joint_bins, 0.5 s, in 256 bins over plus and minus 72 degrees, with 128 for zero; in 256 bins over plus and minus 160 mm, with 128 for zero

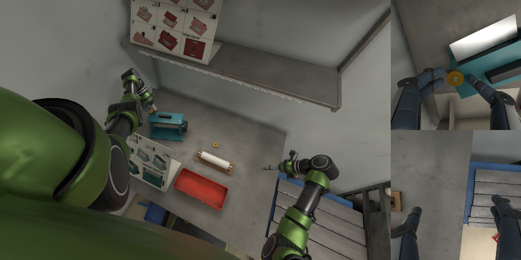R joints 12 6 97 41 -106 75, 518 -239 1003, 17 0 -98, 17 -98 3, 126, tips 0 -75 146, 12 74 147, -12 74 147. L joints 40 48 33 26 -112 43, 556 563 1021, 0 0 -100, -18 -98 1, 42, tips 0 30 146, 12 -29 147, -12 -29 146. Torso joints 816. Base. Head 26 57. Camera 97 32 1808, 48 23 -84, 44 -90 0

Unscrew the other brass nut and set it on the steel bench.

128 128 128 128 128 128 255 128 128 128 128 128 128 128 128 128 128 128 129 128 128 128 52 128 121 128 128 135 128 128 134 128 128 128 128 128 128 128
